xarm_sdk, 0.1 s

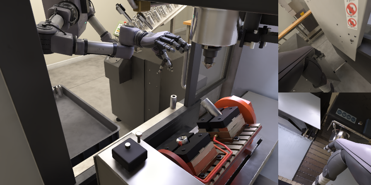R 546 -625 493, 63 -42 -65, 38 -56 74, 96, tips 15 -12 123, 26 106 124, 5 106 125, -16 106 122, -40 102 103. L 628 90 114, -7 -12 -99, -83 -54 13, 96, tips 15 12 123, 26 -105 124, 5 -106 125, -16 -106 122, -40 -102 103. Base. Camera 392 -1325 751, 2 86 -50, 100 -3 -1
right.set_servo_cartesian([546.0, -624.9, 492.7, 131.2, -11.0, 46.8])
right.set_gripper_position(850)
right.move_thumb(15.1, -12.0, 123.1)
right.move_index(25.9, 105.5, 124.4)
right.move_middle(5.0, 106.3, 125.3)
right.move_ring(-16.1, 106.3, 121.7)
right.move_little(-39.7, 102.1, 103.1)
left.set_servo_cartesian([627.6, 90.1, 113.8, 172.6, -3.5, -56.3])
left.set_gripper_position(850)
left.move_thumb(15.0, 12.0, 123.1)
left.move_index(25.9, -105.4, 124.4)
left.move_middle(5.0, -106.2, 125.3)
left.move_ring(-16.1, -106.4, 121.7)
left.move_little(-39.7, -102.0, 103.2)
base.move(0.0, 0.0, 0.0)

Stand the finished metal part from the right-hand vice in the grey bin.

right.set_servo_cartesian([530.1, -690.0, 441.4, 137.0, -6.2, 41.9])
right.move_thumb(15.0, -11.9, 123.1)
right.move_index(25.9, 105.4, 124.4)
right.move_middle(5.0, 106.2, 125.3)
right.move_ring(-16.1, 106.2, 121.8)
right.move_little(-39.7, 102.0, 103.2)
left.set_servo_cartesian([627.7, 90.1, 113.8, 172.6, -3.4, -56.3])
base.move(0.0, 0.2, 0.0)
